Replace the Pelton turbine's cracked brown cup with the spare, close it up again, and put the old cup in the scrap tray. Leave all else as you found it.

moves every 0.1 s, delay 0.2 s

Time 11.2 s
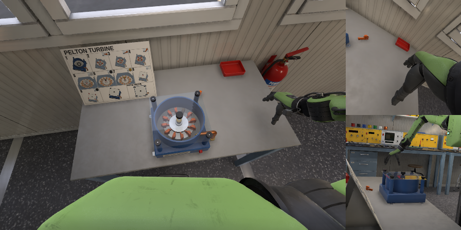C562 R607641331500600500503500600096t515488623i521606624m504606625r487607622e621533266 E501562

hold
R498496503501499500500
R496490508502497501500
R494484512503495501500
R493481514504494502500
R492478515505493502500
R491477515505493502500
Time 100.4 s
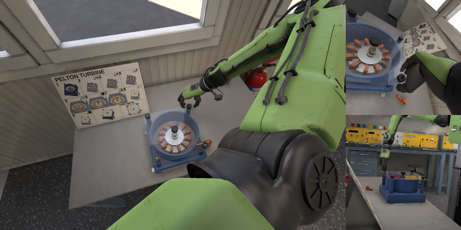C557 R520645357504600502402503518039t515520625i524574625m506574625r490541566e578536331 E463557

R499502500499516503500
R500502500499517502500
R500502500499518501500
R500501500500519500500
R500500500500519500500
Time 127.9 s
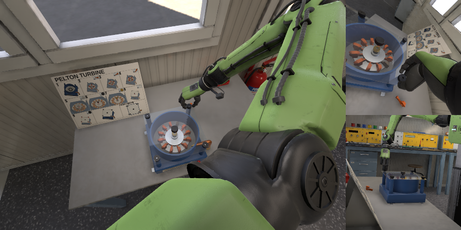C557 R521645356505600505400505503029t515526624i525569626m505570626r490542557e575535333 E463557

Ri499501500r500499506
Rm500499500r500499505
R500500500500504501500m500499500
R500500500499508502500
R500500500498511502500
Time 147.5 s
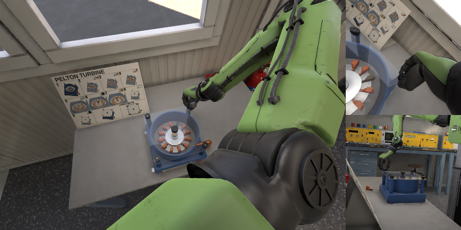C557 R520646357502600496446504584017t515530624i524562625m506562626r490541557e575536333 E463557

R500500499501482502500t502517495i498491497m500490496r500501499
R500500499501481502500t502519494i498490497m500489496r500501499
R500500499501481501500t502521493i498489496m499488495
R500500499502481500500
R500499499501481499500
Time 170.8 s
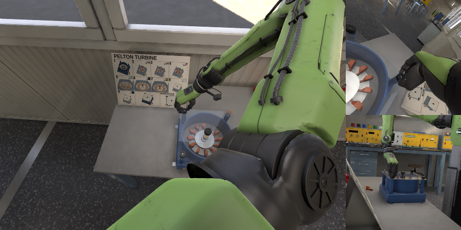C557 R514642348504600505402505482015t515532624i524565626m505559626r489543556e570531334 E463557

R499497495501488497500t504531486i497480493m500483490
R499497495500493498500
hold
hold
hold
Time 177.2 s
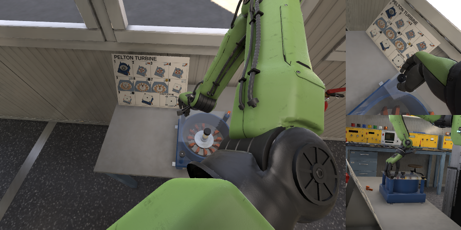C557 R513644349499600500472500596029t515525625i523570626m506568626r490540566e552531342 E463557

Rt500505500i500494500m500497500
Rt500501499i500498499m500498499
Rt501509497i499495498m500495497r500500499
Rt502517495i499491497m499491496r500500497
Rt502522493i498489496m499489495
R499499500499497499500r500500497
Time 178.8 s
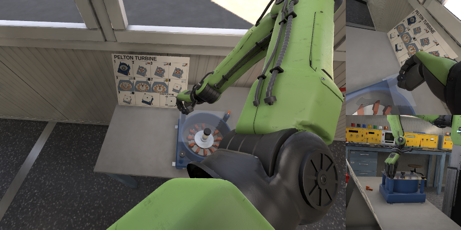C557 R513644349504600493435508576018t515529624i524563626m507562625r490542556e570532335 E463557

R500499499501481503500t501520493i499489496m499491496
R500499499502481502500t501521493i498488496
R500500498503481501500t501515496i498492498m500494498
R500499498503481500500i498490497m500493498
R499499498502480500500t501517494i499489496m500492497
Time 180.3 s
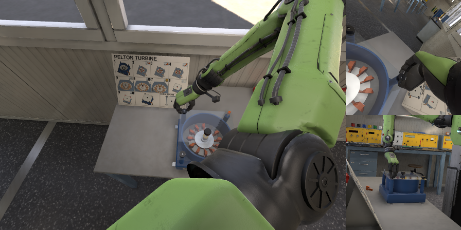C557 R514643348506600506401507487018t515531624i523564626m506563626r490543556e569531335 E463557

R499498499501489498500t503518494m500488494
R499498498501491498500
R500499498500495499500
hold
hold
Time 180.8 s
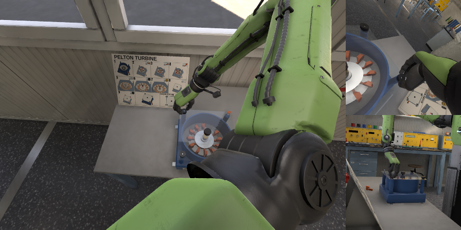C557 R514643348508599509405510469018t514531624i523564626m507563626r490543556e563529337 E463557

Rt503514496i499489497m499491496
Rt501505499i500496499m500497499
Rt500499500i500501500m500501500
Rt500498500i499502500m500502500
Rt500497500i499503500m500503500
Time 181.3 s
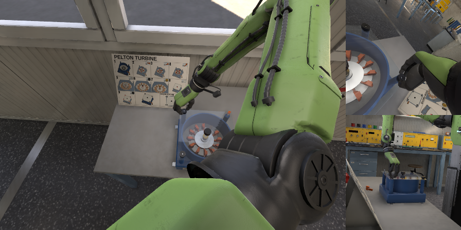C557 R514643348508599509405510469020t513530624i524565626m507565626r490543556e563529337 E463557

Rt501496500i500504500m500503500
Rt501491500i500508499m500509499r500498504
R499500501t501493500m500507499r500497506
Ri500504499m500504499r500498508
hold
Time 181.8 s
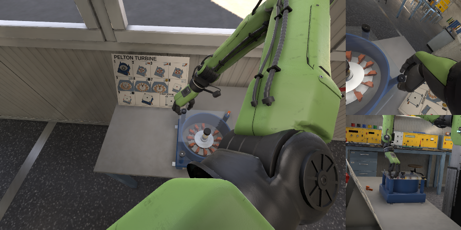C557 R514643348508599509405510470037t514522624i523573625m507573626r490541559e563528338 E463557

Rr500500504
R500500500500503500500
R499500500500507501500i500499500
R500499500499510502500r500500501
R501500500499512502500
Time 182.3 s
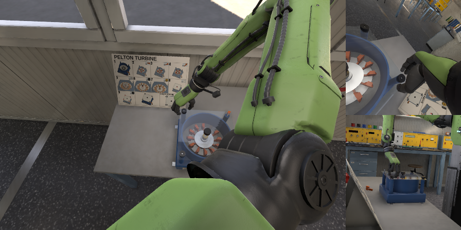C557 R514643348508599508404510474039t514520624i523574625m507574625r490540565e564529337 E463557

R501501500499514502500
R500501500499515502500
R500500500499515503500
R500501500499516502500
R500501500498517502500
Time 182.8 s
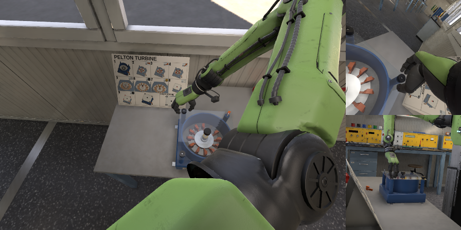C557 R514643348505600504400506499039t514520624i523573625m507574625r490540566e572532334 E463557

R500501501498518502500
R500501501498518502500
R500501500498518501500
R500501500498519501500
R500500500498519501500
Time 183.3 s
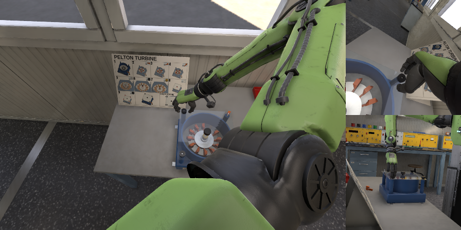C557 R513644348503600499405503531039t514520624i523573625m507574625r490540566e577535331 E463557

R500500500498519500500
R500500500498519499500
R499500500498519498500
R499500501498519498500
R499500500499518497500
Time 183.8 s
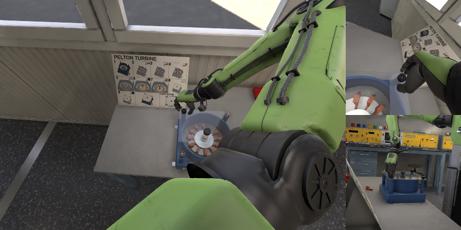C557 R513644349503600495422505562039t514520624i523573625m507574625r490540566e576535332 E463557

R499500500500518497500
R499499499501517498500
R499499499502516499500
R500500500503516499500
R500500499503515500500
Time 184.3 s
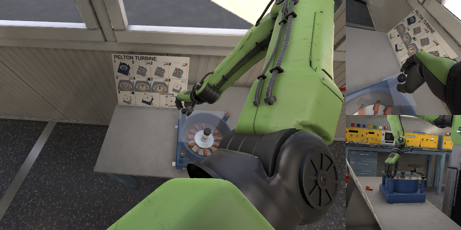C557 R513644349504600494446507584039t514520624i523573625m507574625r490540566e565531337 E463557

R500500499503513501500
R500500499503512502500
R501501500503511502500
R500501500502509502500
R500500499501505501500
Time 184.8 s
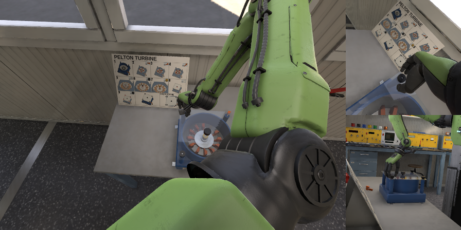C557 R513644349501600499467501595039t514520624i523573625m507574625r490540566e553530341 E463557

hold
R501500500500501500500
Rt501504500i500497500m500496500
R500500500i500496500m500495500
Rt500504500m500495500
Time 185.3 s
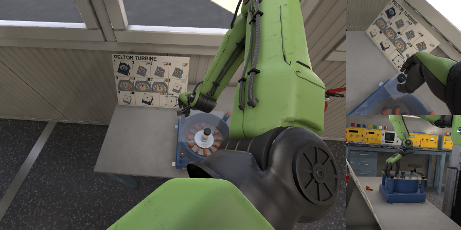C557 R513644349499600500472500596037t515521624i523573625m507573625r490540566e552531342 E463557

Rt500503500i500496500m500495500
Rt500503500i500496500m500495500
Rt500503500i500496500m500495500
Rt500504500i500496500m500495500
Rt500504500i500496500m500497500
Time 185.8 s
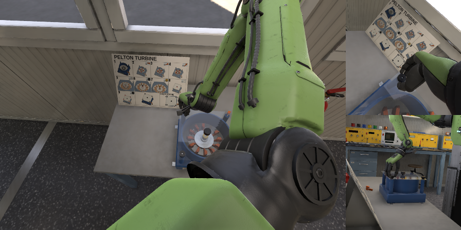C557 R513644349499600500472500596024t515526624i523566625m507565625r490540566e552531342 E463557

Rt500504500i500496500m500500499
Ri500499500m499497499
Rt501511497i499496498m499493497r500501498
Rt501514496i499494498m499491497r500500497
R500500500500499500500r500500497
R499500500499496499500t501514496i499492498m500491497r500500497
R499500500498493498500r500500497
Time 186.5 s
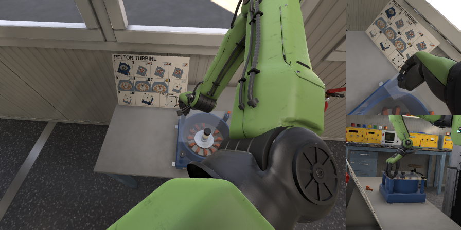C557 R513644349499600500472500596018t515530624i523564625m506562625r490540564e552531342 E463557

R499500500498490497500i499493498r500500497
R499500500497488498500m500492497r500500497
R500500500497487498500
R500499500497485499500t501515495r500501497
R500500500497484500500t500516495i499492498
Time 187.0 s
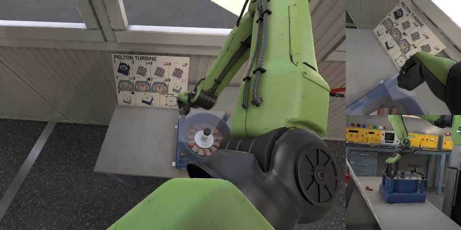C557 R513644349503600496457505590018t515530624i523563625m506562625r490540559e559530340 E463557

R500500500497484501500t500517495m500491497
R500500500498483502500r500501499
R500500499499482502500t500515495i499493498m500492497
R500499499500482503500t500517495r500501499
R500500499501482503500t500518494i499492497r500501499
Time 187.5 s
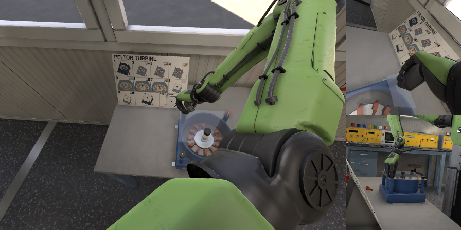C557 R513644349504600493432508573018t516530624i524563625m506562625r490542556e572533334 E463557

R500500499502481502500t500519494m499491497
R500499499503481501500
R500499499502481500500t500520493i498491497m500490496
R500500499502481499500
R500499499502481499500i498490497m500489495
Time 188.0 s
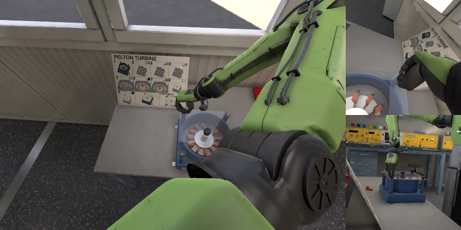C557 R513644348502600497411503546017t515530624i524563625m506562626r490543555e579536330 E463557

R500499498502481499500
R500498498502481499500
R500498499502482498500
R500498499502483498500
R499497499502483497500
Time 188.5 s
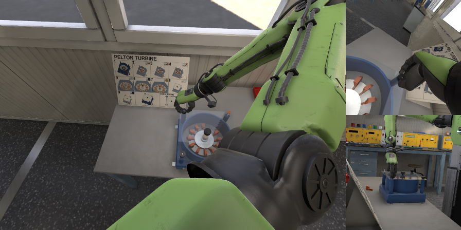C557 R514644348504600502401503513017t515531624i524564625m506563626r490543555e575534332 E463557

R499497499501484497500
R499497499501485497500
R499498499501487498500
R499498499501488498500
R499498499501489498500
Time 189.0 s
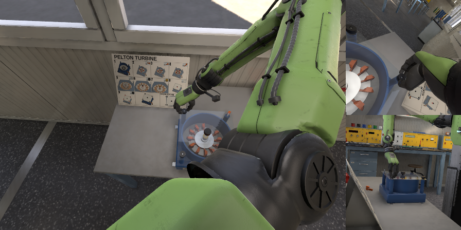C557 R514643348507600506401507486017t515531624i524564625m506563626r490543555e569531335 E463557

R499498499501491498500
R499498499501495498500
hold
hold
R499498499500500500500t502518494i498488496m499487494
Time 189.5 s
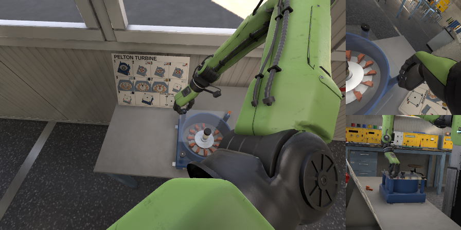C557 R514643348508599509405511469017t514531624i524564625m506563626r490543555e563528337 E463557

hold
Rt502514496i498491498m500490496
Rt501505499i499497499m501497499
Rt500499500i500501500m501501500
Rt500498500i500502500m500502500
Rt500497500i500503500m500503500
R500500500t500496500i500504500m500504500
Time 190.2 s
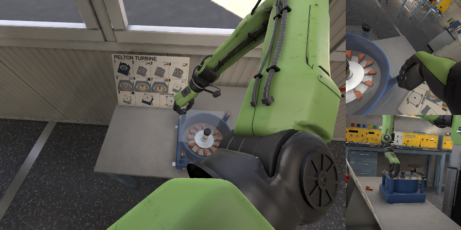C557 R514643348508599509406511469021t514530624i524565626m506565627r490543555e562528338 E463557

Rt500492500i500507500m500510499r500498505
Rt501493500m500507499r500499505
R499500500m500504499r500499505
Rr500499506
hold
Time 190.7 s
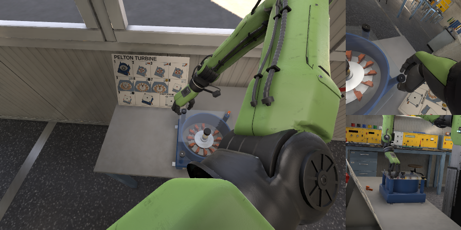C557 R514643348508599509406511469037t515522624i524573626m506574626r490542560e562528338 E463557

R500500500500504501500t500499500m500499500r500499504
R500500500499508502500
R501500500499511502500
R501500500499512502500
R500500500499513502500
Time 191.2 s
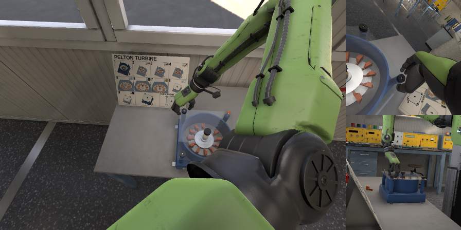C557 R514643348508599508403509476038t515520624i524573626m506573626r490540566e566529337 E463557

R499500501499514502500
R499501501499515502500
R500501500498516502500
R501501500498517502500
R500501500499518502500
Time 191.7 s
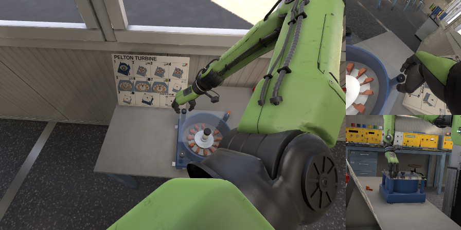C557 R514643348506600504400506502038t515520624i524573626m506573626r490540566e573532334 E463557

R500502500499518502500
R500501500498518501500
R500501500497519501500
R500500500498519501500
R500500501498519500500
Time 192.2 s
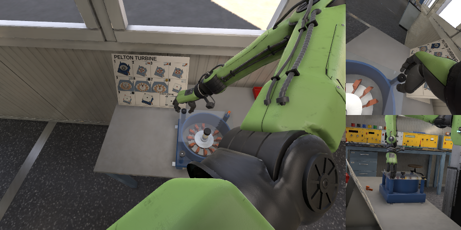C557 R513644348503600499406503534038t515520624i524573626m506573626r490540566e578536331 E463557

R500500501498519499500
R499500500498519498500
R499500500498519498500
R499500500499518498500
R499500500500518498500
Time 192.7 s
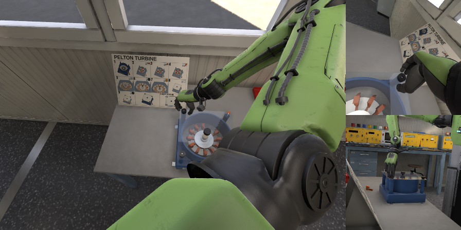C557 R513644349503600494424506564038t515520624i524573626m506573626r490540566e574534333 E463557

R499500500501517498500
R499501499502516498500
R499500499503516499500
R499500499503515500500
R500500500503513501500
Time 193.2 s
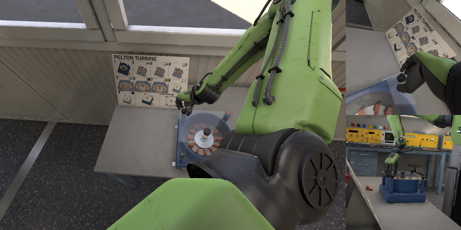C557 R513644349504600494448507585038t515520624i524573626m506573626r490540566e561530339 E463557

R501500499503512502500
R501500499503511502500
R501500499503509502500
R500500499502505501500
R500500500501502501500
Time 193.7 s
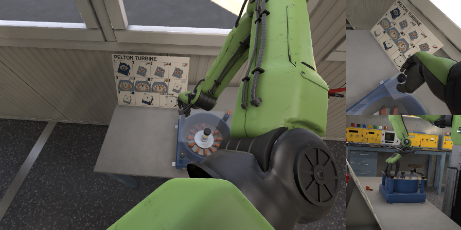C557 R513644349500600499469501595038t515520624i524573626m506573626r490540566e552531342 E463557

hold
Rt500504500i500495500m500495500
Ri500494500m500494500
Rt500504501i500494500m500494500
R499500500500500500500t500504501i500494500m500494500
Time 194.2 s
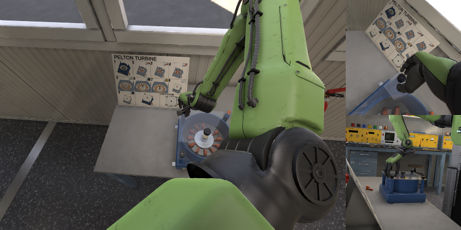C557 R513644349499600500472500596034t515522624i524571626m506571626r490540566e551531342 E463557

Rt500504500i500494500m500494500
Rt500506500i500494500m500494500
Rt500506500i500494500m500494500
R500500499t500505499i499497499m500497499
Rt501513496i499494498m500494497r500500498
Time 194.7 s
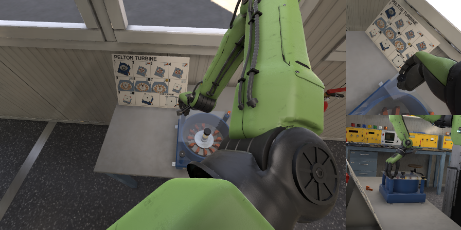C557 R513644349499600500472500596021t515527625i524563626m506563626r490540566e551531342 E463557

Rt502521493i498490496m499490495r500500497
R500500499500499500500t502522493i498488496m499489495
R500500500499496499500t502522493i498487496m499487495r500500497
R500500500498492498500r500500497
R500500500498490498500m500488495
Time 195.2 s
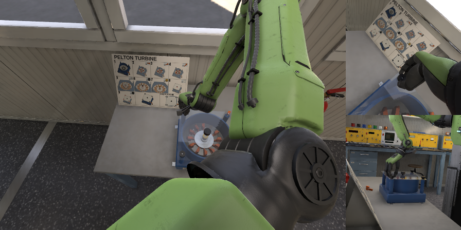C557 R513644349500600499470501595018t516529625i524562626m506562626r490540563e552530342 E463557

R500500500497488498500r500500497
R500500500497487499500
R500499499497485499500t500523492r500501497
R500500499497484500500
R500500499497484501500
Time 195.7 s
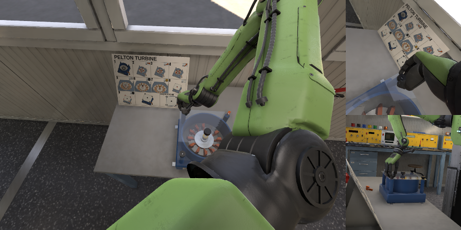C557 R513644349504600495450506586018t516529625i524562626m506561626r490540558e562530338 E463557

R500499499498483502500r500501499
R500499499499482502500
R500500498500481502500
R500500498501481502500r500501499
R500500498502481502500
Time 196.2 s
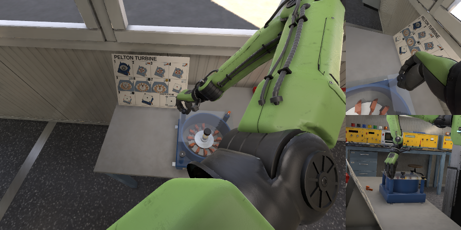C557 R513644349503600494425507566018t516529625i524562626m506561626r490542556e574534333 E463557

R500499498503481502500
R500499498502480501500
R500499498502480499500
R500499499502481498500
R500499499502481499500
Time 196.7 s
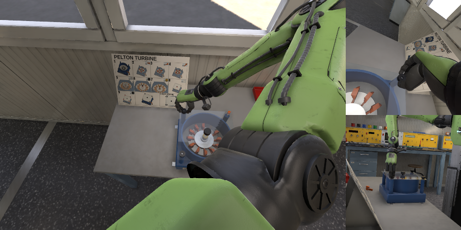C557 R513644348502600499407503536018t515529624i524562626m506562626r490543556e578536331 E463557

R501499499502481499500
R501498498502481498500
R500498499502483497500
R499498499502483497500t502520494i497485495m499486494
R500498499501484498500
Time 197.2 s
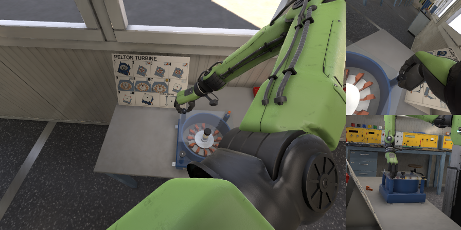C557 R514644348505600504400505504018t515530624i524563626m507563627r490543556e574533333 E463557

R500497499501485498500
R500498499502486497500
R499498499502487497500
R499498499501489497500
R499498499501491498500
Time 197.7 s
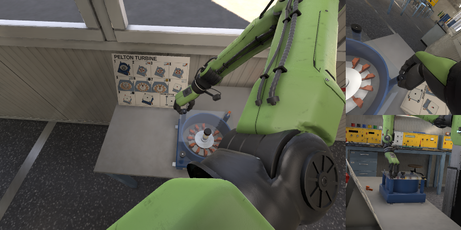C557 R514643347507599508403509478018t515530625i524563626m506563627r490543556e567530336 E463557

R500498500500494499500
hold
R500499500
hold
Rt501515495i498489496m500488495
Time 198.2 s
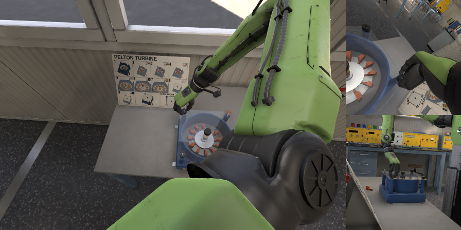C557 R514643347508599508406510469018t515530625i524563626m506564627r490543556e563529337 E463557

Rt500505499i500496499m500496499
Rt500499500i500501500m500501500
Rt500498500i500502500m500502500
Rt500497500i499503500m500503499
Rt500496500i500504500m500503499
R498500501t500490499i500510499m500510498r500498504
Rt500493500i500508499m500507499r500497506
